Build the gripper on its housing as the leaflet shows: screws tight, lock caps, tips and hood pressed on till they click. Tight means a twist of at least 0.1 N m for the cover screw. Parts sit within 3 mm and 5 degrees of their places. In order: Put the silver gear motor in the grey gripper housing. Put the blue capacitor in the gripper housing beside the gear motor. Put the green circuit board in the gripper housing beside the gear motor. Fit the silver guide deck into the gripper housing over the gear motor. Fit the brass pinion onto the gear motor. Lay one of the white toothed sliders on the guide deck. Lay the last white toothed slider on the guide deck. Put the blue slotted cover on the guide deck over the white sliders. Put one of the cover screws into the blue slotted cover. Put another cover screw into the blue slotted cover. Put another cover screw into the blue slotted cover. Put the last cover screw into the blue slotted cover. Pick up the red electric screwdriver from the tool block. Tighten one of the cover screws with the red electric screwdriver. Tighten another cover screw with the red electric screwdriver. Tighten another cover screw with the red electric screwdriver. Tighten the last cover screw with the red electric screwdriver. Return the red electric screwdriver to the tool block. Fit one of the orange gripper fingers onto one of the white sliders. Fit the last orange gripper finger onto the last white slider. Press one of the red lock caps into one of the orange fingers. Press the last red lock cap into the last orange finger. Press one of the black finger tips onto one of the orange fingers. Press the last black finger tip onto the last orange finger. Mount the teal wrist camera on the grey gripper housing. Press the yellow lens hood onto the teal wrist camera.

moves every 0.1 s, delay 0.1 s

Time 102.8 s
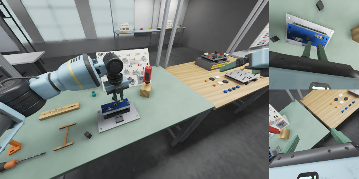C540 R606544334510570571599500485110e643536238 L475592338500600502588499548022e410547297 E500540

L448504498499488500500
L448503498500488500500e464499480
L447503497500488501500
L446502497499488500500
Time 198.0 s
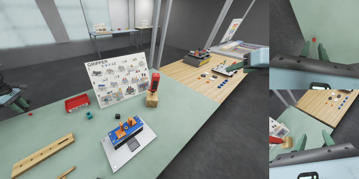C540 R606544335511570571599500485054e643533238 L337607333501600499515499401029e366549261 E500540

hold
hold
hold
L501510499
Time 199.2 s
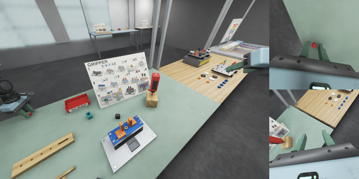C540 R606543335511570571599500485054e643534238 L337619333500600499515499401029e367554263 E500540

hold
hold
hold
L500498500
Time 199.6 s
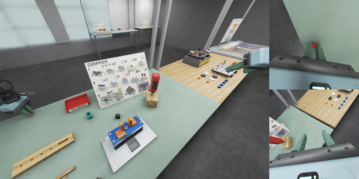C540 R606544335511570571599500485054e643534238 L337619333500600499515499401014e367554263 E500540

L500488500e498492499
L500478500e497488498
L500475500e498489498
L500478500
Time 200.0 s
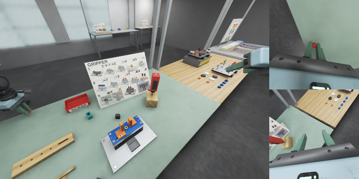C540 R606543335511570571599500485054e643534238 L337613333500600499515499401014e366551262 E500540

L500487500
hold
hold
hold
L512497498500505500500
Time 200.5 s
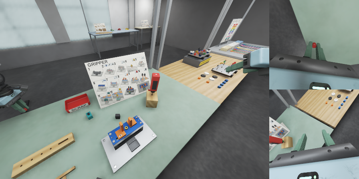C540 R606544335511570571599500485054e643534238 L337608333500600499515499401014e366549262 E500540

L525494497500510500500
L537491495500515500500
L546489494500518499500
L549487494500520499500
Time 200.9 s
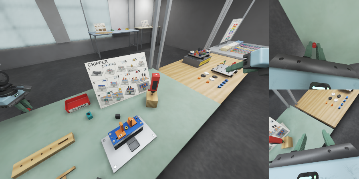C540 R606544335511570571599500485054e643534238 L347606332499600499501500400014e363548256 E500540

L549487493499521499500
L550487492499521499500e498495497
L550487492499520499500e499493498
L551487493500521499500
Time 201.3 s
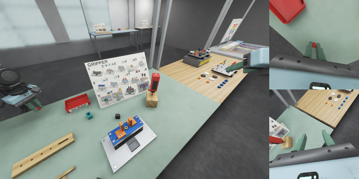C540 R606544335511570571599500485054e643534238 L369600329499600499471499404014e361547252 E500540

L553487494500521499500
L552488494499520499500
L551487494499521499500
L550487493499521499500
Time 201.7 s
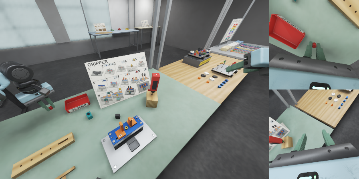C540 R606543335511570571599500485054e643533238 L391594325500600499443499418014e362545255 E500540

L550487493500520499500e511494519
L552487494500520500500e513492521
L552486494499520500500
L553487494499521499500
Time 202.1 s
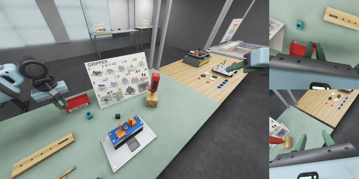C540 R606544335511570571599500485054e643534238 L413589323500600499420499440014e367543263 E500540

L552487494500521499500
L551487493500520499500
L549487493499520500500e526491527
L549487494500520500500e529490527
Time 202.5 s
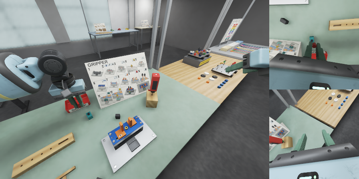C540 R606544335511570571599500485054e643534238 L436583320500600498405499468014e376542275 E500540

L550487494500520499500e532490526
L551488493499520499500
L550488493500520500500
L550489493500520500500
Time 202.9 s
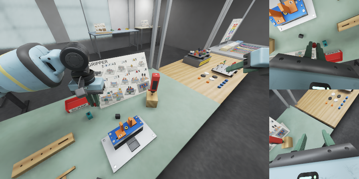C540 R606544335511570571599500485054e643534238 L459577317499600498400499498014e390538286 E500540

L550488493500521499500e539485518
L550489493500521499500e542479515
L548492493500520500500e543484513
L544507494500518500500e538497511
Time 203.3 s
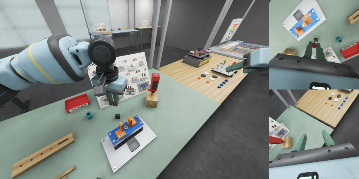C540 R606544335511570571599500485054e643533238 L481572313499600498404499530014e408531295 E500540

L536523496500514499500
L522536498500508499500
L509543499500504500500
L502537500
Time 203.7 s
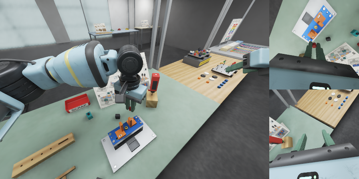C540 R606544335511570571599500485054e642534238 L496581312498600498413499549014e421535299 E500540

L500527500
L499515500
hold
hold
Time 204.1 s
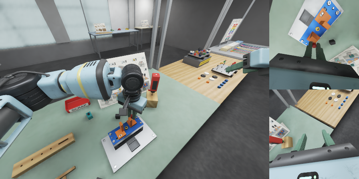C540 R606544335511570571599500485054e643534238 L497593311498600498414499550014e422542299 E500540

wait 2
L499501498
L498502497500500499500
L499503498
L500504499
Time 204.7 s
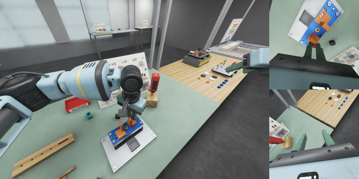C540 R606544335511570571599500485054e643534238 L496594311499600498413500550014e421542299 E500540

L501505499
L501505500
L500504500
hold
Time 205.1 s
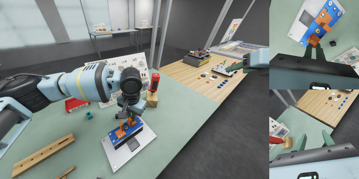C540 R606544335511570571599500485054e643534238 L496596311499600498413500550014e421543299 E500540

hold
hold
L500503500
L500506499
L499507499
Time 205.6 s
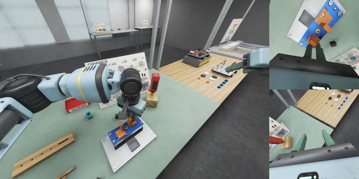C540 R606544335511570571599500485054e643534238 L496596311499600498413500550014e420544299 E500540

L498506499
L498506499500500500500
hold
L498503499e499498500
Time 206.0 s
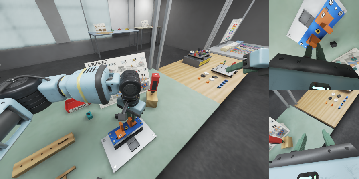C540 R606544335511570571599500485054e643534238 L496597311500600499413500550014e420545299 E500540

L498501499499500501514
hold
L500500500
L500498500500500500486
